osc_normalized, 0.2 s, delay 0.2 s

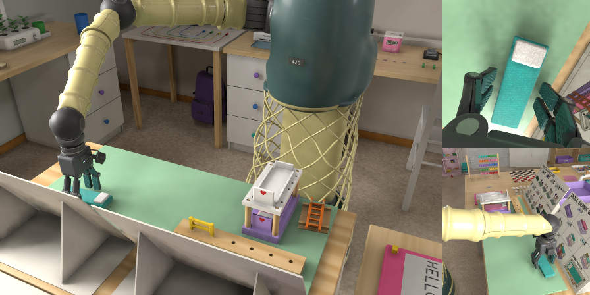R 899 -377 34, 0 1 -100, 98 18 0, 76. Camera 1536 445 774, -74 -42 -52, -49 87 -1

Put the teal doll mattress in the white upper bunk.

[0.003, 0.003, 0.000, 0.000, 0.000, 0.000, 0.16]
